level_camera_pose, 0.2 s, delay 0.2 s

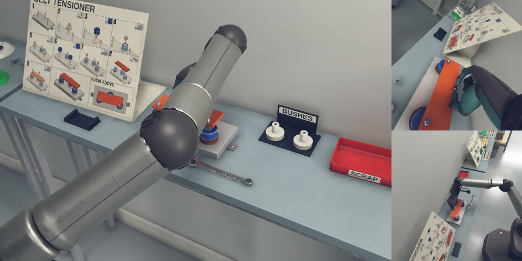R -46 681 929, 1 100 0, -77 1 64, 9, tips 19 29 107, 20 63 109, 7 45 63, -10 42 57, -22 42 51. Base. Camera 1641, -4 64 77, 100 6 0
R488670482501600500423501564009t500500500i500500500m500500500r500500500l500500500 B500500500

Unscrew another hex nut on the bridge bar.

R488670481500600499509501600010t499500499i497502499m500498509r500498508l501498507
